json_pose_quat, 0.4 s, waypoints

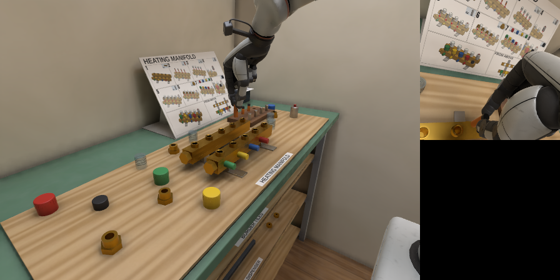R 632 -73 139, 1 -1 -100, 90 -43 1, 0, tips 21 51 176, 23 78 178, 9 64 89, -15 61 80, -31 59 73. Base. Camera 209 499 321, 63 -66 -41, -73 -68 -2
{"arm": {"position": [0.632, -0.073, 0.139], "rotation": [0.005, 0.846, 0.534, 0.003], "gripper": 0.000, "thumb": [0.021, 0.051, 0.176], "index": [0.023, 0.078, 0.178], "middle": [0.009, 0.064, 0.089], "ring": [-0.015, 0.061, 0.080], "little": [-0.031, 0.059, 0.073]}, "base": [0.000, 0.000, 0.000]}

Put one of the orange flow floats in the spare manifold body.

{"arm": {"position": [0.623, -0.045, 0.132], "rotation": [0.001, 0.842, 0.539, -0.001], "thumb": [0.022, 0.065, 0.172], "index": [0.025, 0.064, 0.173], "ring": [-0.015, 0.061, 0.079]}}
